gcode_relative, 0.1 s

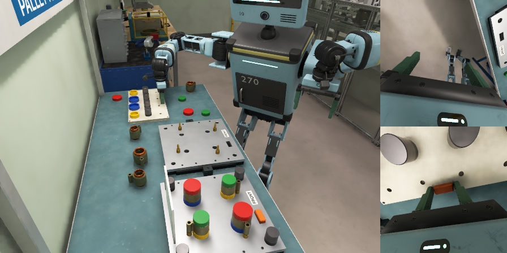R 290 -497 910, 0 0 -100, -71 -70 0, 52. L 373 294 1127, 0 0 -100, 0 -100 0, 110. Base. Camera 1296 372 1589, -69 -46 -55, -55 83 0

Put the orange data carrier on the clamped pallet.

T1 G91 G1 X0.0 Y0.0 Z0.0 A0.0 B0.0 C0.0 S33.6
